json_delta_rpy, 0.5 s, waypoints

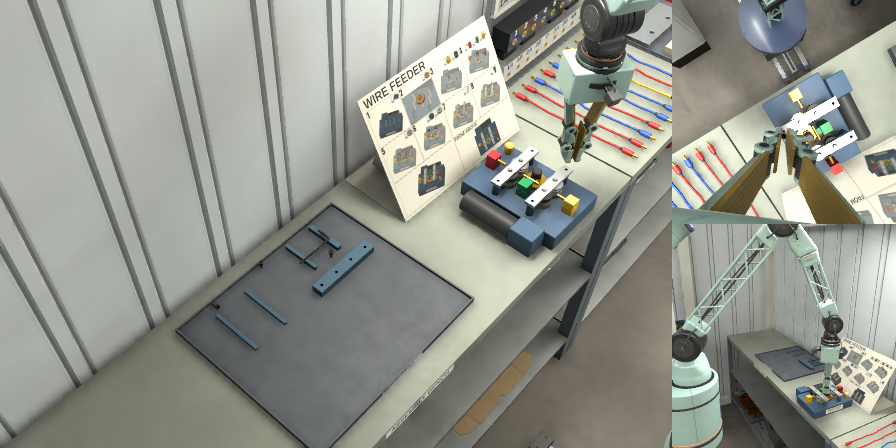R 607 -277 926, 0 1 -100, 62 78 1, 8. Base. Camera 122 929 2099, 46 -46 -76, -73 -69 -3

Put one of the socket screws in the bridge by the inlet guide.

{"arm": {"position": {"x": 0.0, "y": 0.0, "z": -18.0}, "rotation": {"roll": -0.6, "pitch": 0.0, "yaw": 0.0}, "grip": 0.00}, "base": {"forward": -0.6, "left": 0.0, "turn_left": 0.0}}
